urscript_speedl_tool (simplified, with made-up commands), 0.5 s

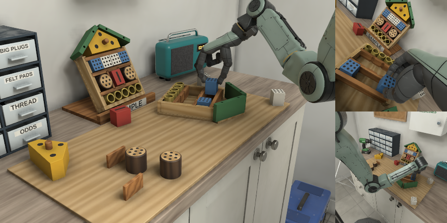R 150 372 1130, -7 100 -6, -95 -5 32, 32, tips 19 30 148, 30 81 150, 8 82 150, -13 51 67. Base. Camera 469, 0 40 92, 100 0 0

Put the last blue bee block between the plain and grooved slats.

speedl(in_tool([-0.006, -0.002, 0.024, 0.00, 0.00, 0.00]), a=5)
rq_move(215)
set_thumb([0.000, 0.000, 0.000])
set_index([0.000, 0.000, 0.000])
set_middle([0.000, 0.000, 0.000])
set_ring([0.000, 0.000, 0.000])
set_base([0.000, 0.000, 0.000])
